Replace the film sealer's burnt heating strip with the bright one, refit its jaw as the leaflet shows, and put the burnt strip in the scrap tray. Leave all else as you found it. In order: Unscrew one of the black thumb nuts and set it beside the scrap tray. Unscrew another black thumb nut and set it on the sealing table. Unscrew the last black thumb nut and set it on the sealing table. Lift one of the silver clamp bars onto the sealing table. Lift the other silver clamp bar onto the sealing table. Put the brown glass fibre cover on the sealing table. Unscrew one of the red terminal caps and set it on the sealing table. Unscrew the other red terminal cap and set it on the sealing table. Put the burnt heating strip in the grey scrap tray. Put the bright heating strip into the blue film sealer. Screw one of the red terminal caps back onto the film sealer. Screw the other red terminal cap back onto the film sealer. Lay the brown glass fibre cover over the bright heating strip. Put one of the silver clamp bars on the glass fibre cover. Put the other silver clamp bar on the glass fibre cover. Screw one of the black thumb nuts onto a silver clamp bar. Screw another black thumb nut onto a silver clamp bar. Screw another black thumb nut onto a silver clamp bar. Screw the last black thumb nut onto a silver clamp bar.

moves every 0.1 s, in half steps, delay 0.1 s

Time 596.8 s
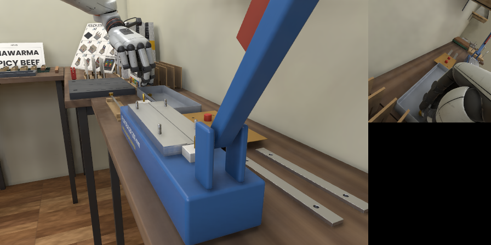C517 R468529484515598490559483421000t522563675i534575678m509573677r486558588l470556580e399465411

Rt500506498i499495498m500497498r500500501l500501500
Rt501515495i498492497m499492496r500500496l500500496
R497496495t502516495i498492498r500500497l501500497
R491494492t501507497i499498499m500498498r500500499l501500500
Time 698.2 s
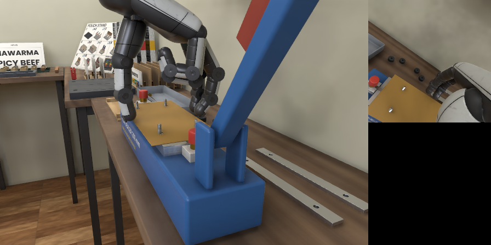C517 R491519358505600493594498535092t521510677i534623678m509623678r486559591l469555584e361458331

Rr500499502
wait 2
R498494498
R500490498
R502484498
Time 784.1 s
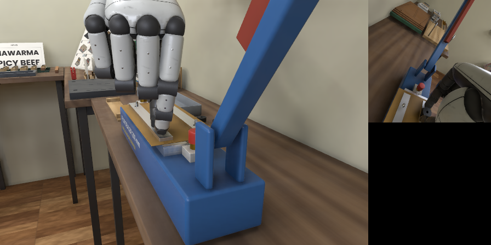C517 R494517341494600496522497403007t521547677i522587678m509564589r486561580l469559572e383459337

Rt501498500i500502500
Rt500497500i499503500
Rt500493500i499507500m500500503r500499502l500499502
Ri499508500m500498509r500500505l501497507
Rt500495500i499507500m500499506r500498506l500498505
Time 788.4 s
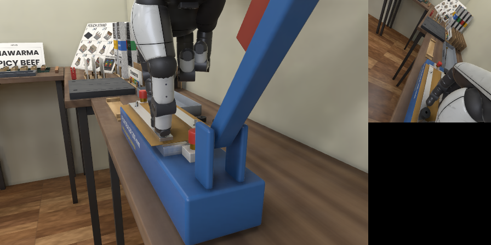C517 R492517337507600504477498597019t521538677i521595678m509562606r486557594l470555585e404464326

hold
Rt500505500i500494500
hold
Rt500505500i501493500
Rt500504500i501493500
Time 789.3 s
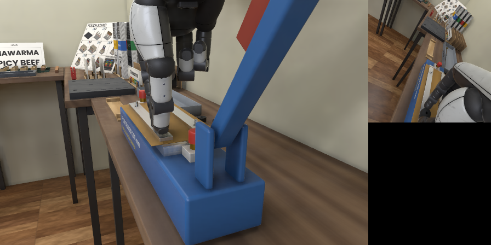C517 R491517337507600504477498597007t521545677i522585679m509562606r486557594l470555585e404464326

Rt501509497i502489496m500499495r500500496l501501496
Rt501510497i502488496r500500496
R498498500500510500500m500500495r500500496l501501496
R498500500500530500500m500500495r500500496l501501496
R498500500500552500500r500500496
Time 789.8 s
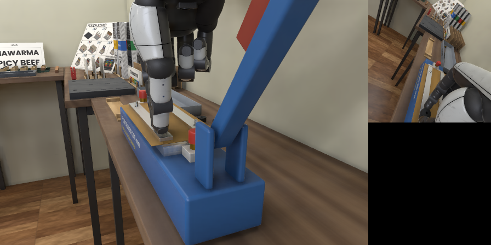C517 R491517337506600503483498598005t521546676i522584678m509562599r486557588l470556580e403464326

R496498499498572498500m500500496r500501496l500501497
R496498499498584498500m500500496r500501496l500501497
R496498497501588496500
R496498497501584496500m500500496r499501497l500501497
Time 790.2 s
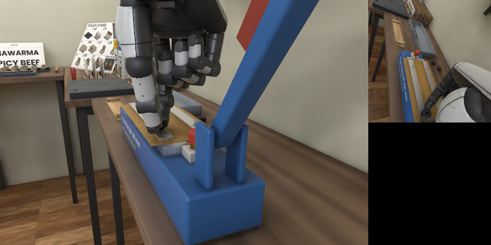C517 R491517338506600499536499593005t520546676i522584678m509562594r486558583l470558575e388459329

R494498499499578496500
R496498499499572496500t503509498m500501497r499502498l499501498
R496498499499566496500
R496498499499560496500t503508498m500502498r500502499
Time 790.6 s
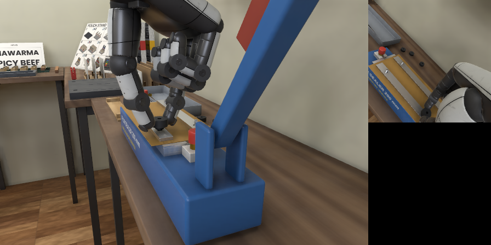C517 R491517339504600496581499559005t521547676i522585678m509563590r486559580l469559573e370458333

R494500499496556497500
R496500501496556497500
R496500501498556498500
R496500501498554500500
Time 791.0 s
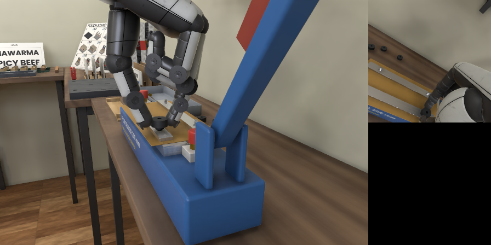C517 R491517340503600493598498520006t521547676i522585679m509565589r486561580l468559572e359458333

R496500501498552500500
R496500501498554500500
R496500501498558500500
R496500501498560502500
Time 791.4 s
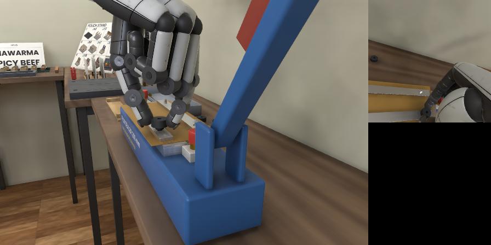C517 R492517341501600493598498479006t522548676i522585679m509565589r486561580l468559572e356459331

R498500502498568502500
R498500502498580502500
R498500502500588502500
R498500502500590502500
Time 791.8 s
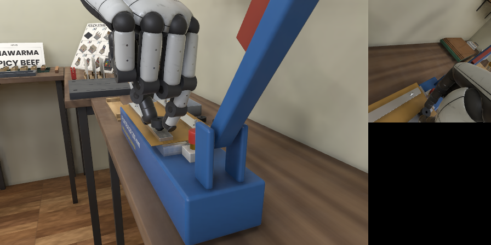C517 R493517341497600494572498431006t522548676i522585679m509565589r486561580l468559572e363458330

R497502504497580504500
R499502504497564504500
R499502504499542504500t499507498r500501499l501500500
hold
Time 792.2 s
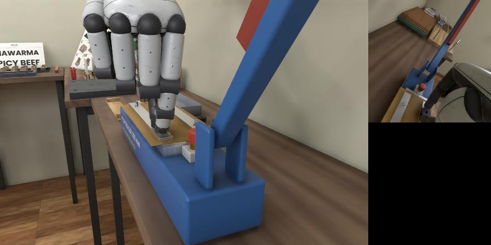C517 R494517341495600496527497404006t522547676i522585679m509565589r486561580l468559572e379458335

hold
R498500502
hold
R498500500500500500500
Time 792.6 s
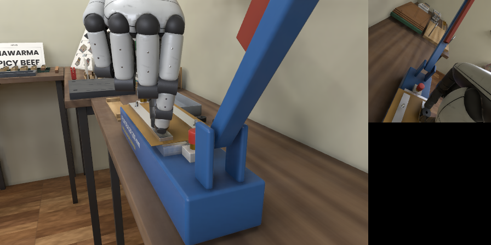C517 R494517340494600496523498403006t521547676i522585679m509565589r486561579l469559572e383458336

hold
hold
hold
R498498500
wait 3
Rt501506499i501492498
Rt500502500i500498500
Rt500499500i500501500
Rt500499500i500501500
Rt500498499i500501499
Rt500497500i500502500
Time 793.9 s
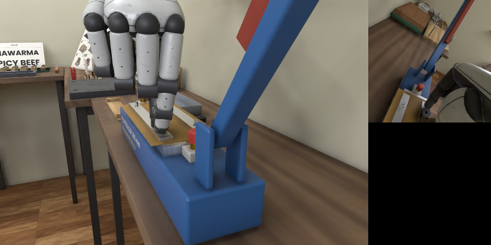C517 R494517340494600496523497403009t521545676i522586679m509565589r486561579l469559572e383458336

Rt500494500i499508499m500500503r500499502l500499502
Ri499508499m500497506r500496505l501498505
Rm499498511r500495507l502496506
Ri499501500m499499505r500498508l501498507
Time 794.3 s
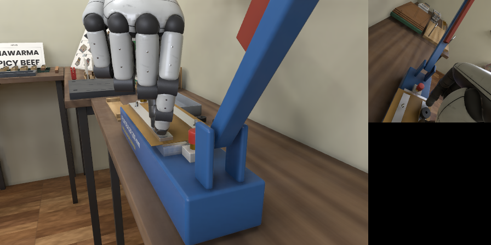C517 R494517340494600496523497403017t521539676i522594678m509562594r486558583l469557576e383458336

Rm500500503r500500506
R500500500m500500503r500501505l500501504
R498500502502496502500i500499500r500500503l500500503
R498500502502480502500m500500503r500500503
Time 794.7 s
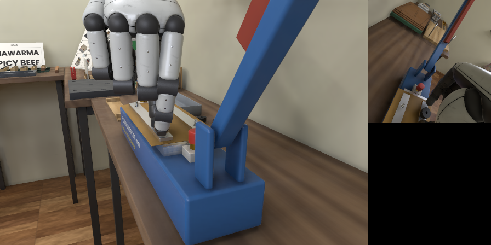C517 R494517341494600496523498403018t521539676i521595678m509561600r486557592l470556582e383458336

R498498500500458500500i500499500m500500503l500499502
R498498498500434498500m500500503
R498498498500416498500m500500503
R496496497500410498500m500501503
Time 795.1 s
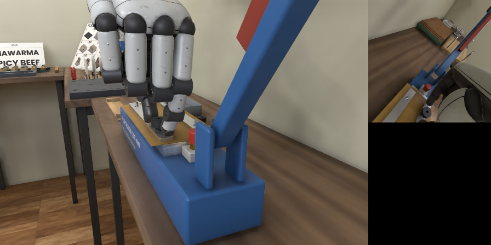C517 R493517341494600494558499418018t521539676i521595678m509561603r486557594l469555585e374458333

R496498499502412498500
R496498499503424496500
R498498500503436496500
R498496500503442496500
